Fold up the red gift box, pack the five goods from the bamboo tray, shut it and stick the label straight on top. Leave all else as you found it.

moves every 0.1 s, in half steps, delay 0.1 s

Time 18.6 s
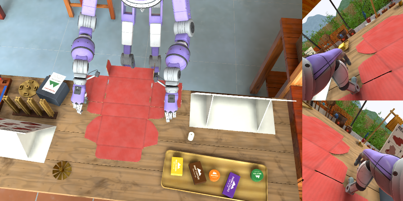C561 R410836425497598482483481403027t516517607i516576607m506543574r490540566e412792532 L518835413499598482502518598028t516483606i516424607m506457574r490460566e541790518

R522506496e510498495 L474506502502500500500
R518504498e506500497 L480506504t501500500
R512502499t502500500e498500500 L486504503
R510492499e496500500 L488494503t505501501
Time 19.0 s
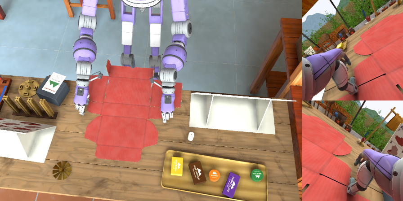C561 R413836424497598482482482403027t513518606i516576607m506543574r490540566e413791531 L515836413500599484502516599026t511482606i516424607m506457574r490460566e538789516

R510476501 L488478501t507501501
R516458499t506499500 L482460500t509501501
R524448498t507499500 L474450500
R534446497t508499500e501494490 L464448503e493496493
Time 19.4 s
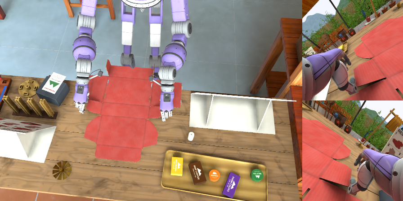C561 R414830424496598482482482403026t511518606i516576607m506543574r490540566e412790531 L513830413500599484502516599026t511482606i516424607m506457574r490460566e538789516

R542452496t507499500e505494488 L456452504500500502500t507501500e501492488
R542460494500496500500t499500500e509494485 L456462504500504500500t499500499e501490486
R552476495500488500500e505492488 L450474506500512500500t497500499
R552490493496478500500e495494494 L448488507496522500500t497500500
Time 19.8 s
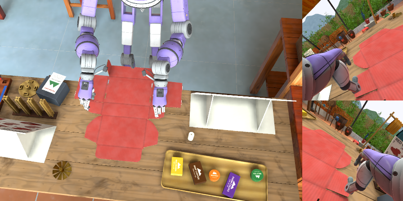C561 R424821423497598482484482403027t518517606i516576607m506543574r490540566e413789528 L504821414499599483505517599027t519482606i516424607m506457574r490460566e537788514

R552502493492470501500 L450500506492530501500
R556512497490466499500 L447512509490534503500
R560516497488468499500 L442516507488532505500
R560522497488468497500 L441522509486532505500
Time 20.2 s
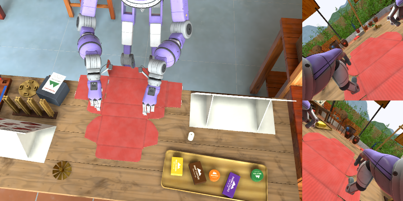C561 R436821421502597476506476403027t516517606i516576607m506543574r490540566e412789528 L492821416494597478526523594027t516483607i516424607m506457574r490460566e537788514

R560530499488468497500 L441528509488532505500
R552542497488472497500 L447542509490528505500
R544550496492478497500 L454550506492522505500
R526534498496488496500 L472536504
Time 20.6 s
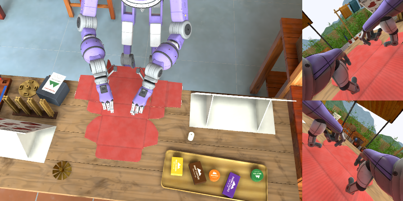C561 R449829420509594469527467409027t516517606i516576607m506543574r490540566e413789528 L479829417485595473545531584027t516483607i516424607m506457574r490460566e536788514

L490512501498504502500
hold
R500500502500500500500
R494500501500502500500 L508500499500498500500
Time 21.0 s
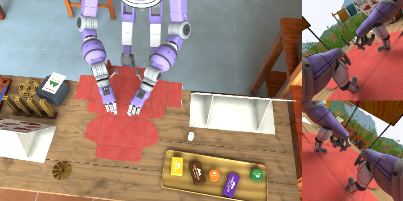C561 R451832420511594468529466411027t516517606i516576607m506543574r490540566e414789527 L476832418483594472548533582027t516483607i516424607m506457574r490460566e535788514

R466500501504514502500 L538498495504486500500
R436500504508524501500 L569498490508474497500
R422500505510530501500 L585496490510470497500
R418502505510532501500 L588494492510470497500
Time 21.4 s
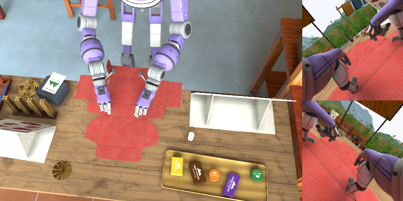C561 R441832421507595470518469407027t516517606i516576607m506543574r490540566e413790529 L487831416488596474537529588027t516483607i516424607m506457574r490460566e536789515

R422502505510530501500 L583494491510470497500
R420500505510530501500 L583496491510468497500
R422498505510530501500 L579498489510470497500
R424500505510530503500 L575500489510472497500
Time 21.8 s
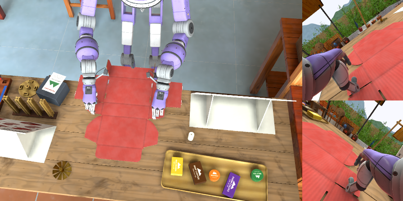C561 R424832422501597477496477403027t516517606i516576607m506543574r490540566e411791531 L506830415495598479516522596027t516483607i516424607m506457574r490460566e540790517

R442510501508524503500 L558510493508478497500
R464522499506514501500 L538522497506486497500
R486526499502506500500 L518530498502494498500
R498526498 L504528500
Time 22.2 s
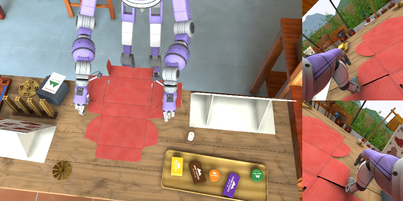C561 R412835423497598482482482403027t516517606i516576607m506543574r490540566e411790530 L517834413499599484502516599027t516483607i516424607m506457574r490460566e541789517

R502518500 L498518500
R500516502502500502500
hold
hold
